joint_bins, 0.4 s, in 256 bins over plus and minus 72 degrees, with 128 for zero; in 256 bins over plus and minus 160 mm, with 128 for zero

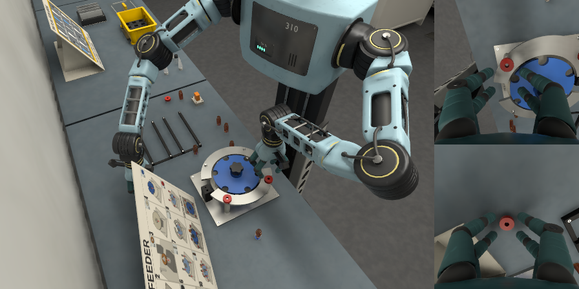R joints 59 28 -88 60 -109 65 2, 527 -197 877, 0 1 -100, -82 -57 -1, 34, tips 19 -25 131, 19 25 131, -19 25 131, -19 -25 131. L joints 75 38 -118 136 54 -74 -100, 234 99 973, 0 0 -100, 90 -44 0, 40, tips 19 28 131, 19 -29 131, -19 -28 131, -19 28 131. Torso joints 877. Base. Camera 742 396 1753, -46 -47 -76, -70 71 -2

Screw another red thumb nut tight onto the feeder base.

128 128 128 128 128 128 128 76 128 128 128 128 128 128 128 128 128 128 128 128 128 128 128 128 128 128 128 92 128 128 128 128 128 128 128 128 128 128 128 128 128 128 128 128
